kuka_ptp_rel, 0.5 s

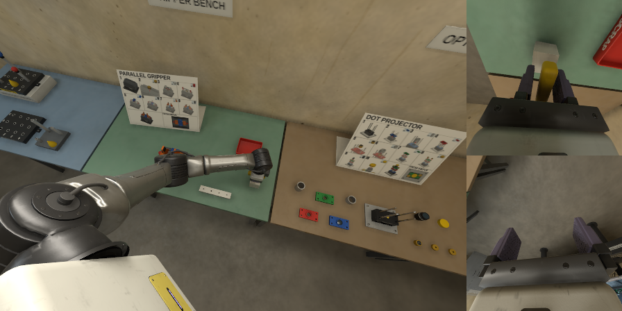R joints -32 103 8 120 88 -63 35, 368 -456 409, 0 0 -100, 0 -100 0, 94. L joints 28 21 -49 73 -145 80 -24, 492 180 107, 0 0 -100, 86 50 0, 34. Torso joints 673. Base. Head 45 64. Camera 204 44 941, 31 31 -90, 71 -71 0

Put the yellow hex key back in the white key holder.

R: PTP_REL {A1 -0.20, A2 0.08, A3 0.09, A4 -0.03, A5 0.00, A6 0.14, A7 0.04}
L: PTP_REL {A1 0.08, A2 1.75, A3 1.88, A4 6.96, A5 0.58, A6 5.91, A7 1.50}
L: GRIP(74.3)
